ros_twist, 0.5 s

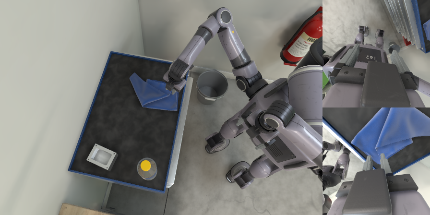R 351 -435 99, 5 -11 -99, 34 -93 12, 26. L 274 -55 293, 0 0 -100, 0 -100 0, 94. Camera 655 -55 1070, -20 -31 -93, -84 54 0

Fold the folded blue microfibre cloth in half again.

right_twist: {linear: {x: 0.026, y: -0.031, z: -0.019}, angular: {x: 0.03, y: -0.01, z: -1.02}}
right_gripper: {position: 0.026}
left_twist: {linear: {x: 0.000, y: 0.000, z: 0.000}, angular: {x: 0.00, y: 0.00, z: 0.00}}
left_gripper: {position: 0.094}
